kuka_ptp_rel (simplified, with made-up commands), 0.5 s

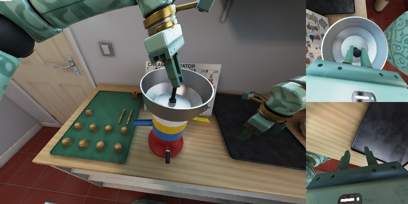R joints 103 73 -98 121 -123 105 -20, 400 -341 126, 0 0 -100, 57 -82 0, 44. L joints 122 19 -84 92 -83 97 -63, 405 -33 352, -14 -40 -91, -94 34 0, 21. Torso joints 322. Base. Head 6 44. Camera 154 8 503, 72 8 -69, 11 -99 0

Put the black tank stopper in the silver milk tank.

L: PTP_REL {A1 0.12, A2 -0.03, A3 0.00, A4 -0.19, A5 0.05, A6 0.21, A7 -0.18}
L: GRIP(43.8)
